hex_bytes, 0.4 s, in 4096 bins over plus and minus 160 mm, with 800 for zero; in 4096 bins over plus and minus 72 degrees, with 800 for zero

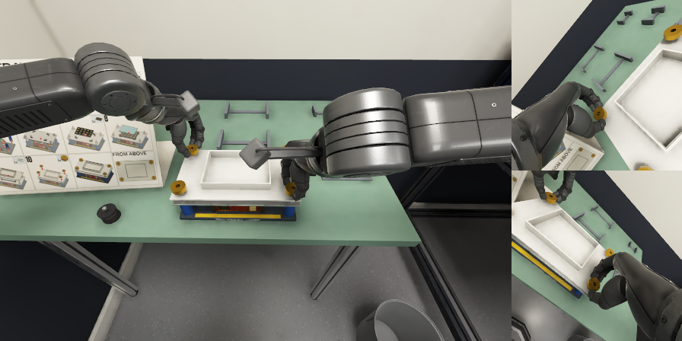R 73 319 261, 0 100 -1, -12 1 99, 22, tips 14 28 124, 24 66 125, 6 65 125, -10 43 56, -22 41 51. L -152 318 381, -1 100 0, -30 -1 -95, 22, tips 15 -29 124, 24 -66 125, 6 -65 125, -10 -43 56, -22 -42 51. Base. Head 1 35. Camera 423, 0 72 69, 100 0 0

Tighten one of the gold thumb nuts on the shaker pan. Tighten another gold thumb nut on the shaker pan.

80A8027FF8027F5C2FED78008008008008008008008008008008008008008008007F47F38018067F9C36ED6800800800800800800800800800800800800800800800800800800800800
